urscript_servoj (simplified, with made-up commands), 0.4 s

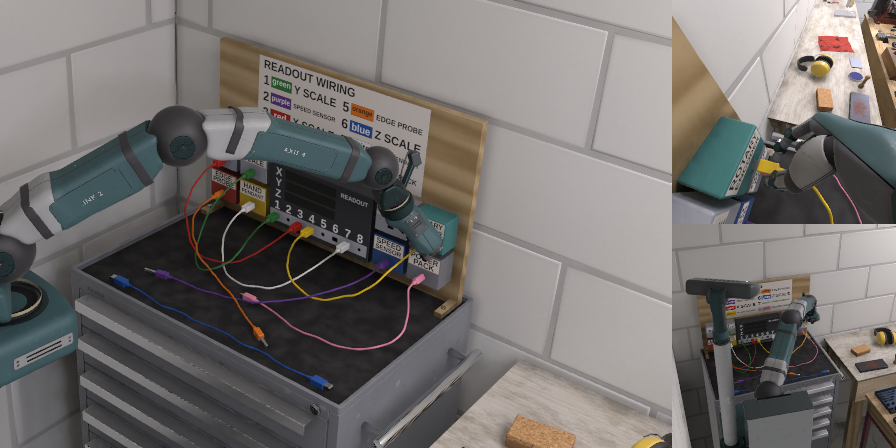R joints 32 52 57 41 75, 722 -369 150, 52 36 -77, 0 -91 -42, 5, tips 15 24 126, 25 46 119, 5 40 64. Torso joints 732. Base. Camera -688 -1315 1118, 68 56 -48, 66 -75 6
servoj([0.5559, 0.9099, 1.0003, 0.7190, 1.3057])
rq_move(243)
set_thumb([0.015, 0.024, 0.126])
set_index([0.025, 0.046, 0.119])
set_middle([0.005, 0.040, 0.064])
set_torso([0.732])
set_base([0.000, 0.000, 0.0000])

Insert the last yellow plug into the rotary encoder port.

servoj([0.5509, 0.9246, 0.9757, 0.7290, 1.3103])
rq_move(255)
set_thumb([0.021, 0.038, 0.124])
set_index([0.019, 0.038, 0.114])
set_base([0.000, 0.000, 0.0004])
